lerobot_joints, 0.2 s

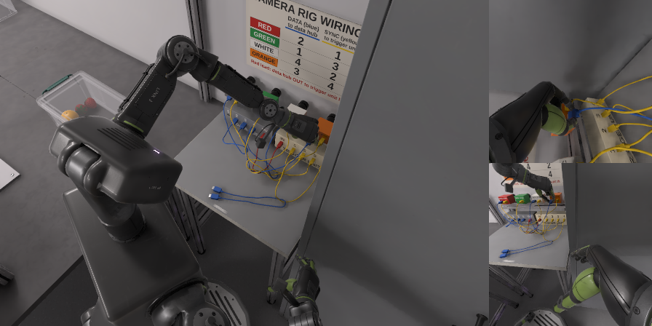R joints 58 82 -94 138 -143 21 -100, 312 -145 135, -14 61 -78, 98 22 0, 96, tips 15 -12 123, 21 106 124, 4 106 125, -13 107 122, -28 104 102. L joints 113 31 -145 89 160 5 -80, 631 162 177, 51 11 -85, -42 89 -14, 5, tips 11 -32 124, 17 -58 124, 7 -46 62, -10 -44 55, -22 -42 50. Torso joints 468. Base. Camera 61 -356 1085, 30 50 -81, 85 -53 -1
{"right_j1.pos": 57.6, "right_j2.pos": 81.7, "right_j3.pos": -94.1, "right_j4.pos": 138.0, "right_j5.pos": -143.2, "right_j6.pos": 20.7, "right_j7.pos": -100.0, "right_grip.pos": 100, "right_thumb_x.pos": 15.0, "right_thumb_y.pos": -12.0, "right_thumb_z.pos": 123.1, "right_index_x.pos": 21.1, "right_index_y.pos": 105.7, "right_index_z.pos": 124.2, "right_middle_x.pos": 4.0, "right_middle_y.pos": 106.2, "right_middle_z.pos": 125.3, "right_ring_x.pos": -12.5, "right_ring_y.pos": 106.7, "right_ring_z.pos": 121.6, "right_little_x.pos": -28.1, "right_little_y.pos": 104.4, "right_little_z.pos": 102.2, "left_j1.pos": 112.8, "left_j2.pos": 30.6, "left_j3.pos": -145.4, "left_j4.pos": 88.6, "left_j5.pos": 160.3, "left_j6.pos": 4.6, "left_j7.pos": -79.6, "left_grip.pos": 5, "left_thumb_x.pos": 11.0, "left_thumb_y.pos": -31.7, "left_thumb_z.pos": 123.9, "left_index_x.pos": 16.8, "left_index_y.pos": -57.8, "left_index_z.pos": 124.1, "left_middle_x.pos": 6.6, "left_middle_y.pos": -45.6, "left_middle_z.pos": 62.1, "left_ring_x.pos": -10.1, "left_ring_y.pos": -43.6, "left_ring_z.pos": 55.5, "left_little_x.pos": -21.8, "left_little_y.pos": -42.3, "left_little_z.pos": 50.3, "t1.pos": 468.3, "forward.pos": 0.0, "left.pos": 0.0, "turn_left.pos": 0.0}

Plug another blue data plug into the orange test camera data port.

{"right_j1.pos": 57.6, "right_j2.pos": 81.7, "right_j3.pos": -94.1, "right_j4.pos": 138.0, "right_j5.pos": -143.3, "right_j6.pos": 20.7, "right_j7.pos": -100.0, "right_grip.pos": 100, "right_thumb_x.pos": 14.9, "right_thumb_y.pos": -11.9, "right_thumb_z.pos": 123.1, "right_index_x.pos": 21.1, "right_index_y.pos": 105.6, "right_index_z.pos": 124.3, "right_middle_x.pos": 3.9, "right_middle_y.pos": 106.2, "right_middle_z.pos": 125.3, "right_ring_x.pos": -12.6, "right_ring_y.pos": 106.7, "right_ring_z.pos": 121.6, "right_little_x.pos": -28.2, "right_little_y.pos": 104.3, "right_little_z.pos": 102.2, "left_j1.pos": 112.5, "left_j2.pos": 29.9, "left_j3.pos": -145.3, "left_j4.pos": 86.5, "left_j5.pos": 162.2, "left_j6.pos": 1.3, "left_j7.pos": -77.1, "left_grip.pos": 0, "left_thumb_x.pos": 15.1, "left_thumb_y.pos": -45.7, "left_thumb_z.pos": 119.9, "left_index_x.pos": 18.4, "left_index_y.pos": -46.6, "left_index_z.pos": 120.0, "left_middle_x.pos": 6.6, "left_middle_y.pos": -45.3, "left_middle_z.pos": 62.6, "left_ring_x.pos": -10.3, "left_ring_y.pos": -43.6, "left_ring_z.pos": 55.5, "left_little_x.pos": -22.0, "left_little_y.pos": -42.4, "left_little_z.pos": 50.0, "t1.pos": 468.3, "forward.pos": 0.0, "left.pos": 0.0, "turn_left.pos": 0.0}
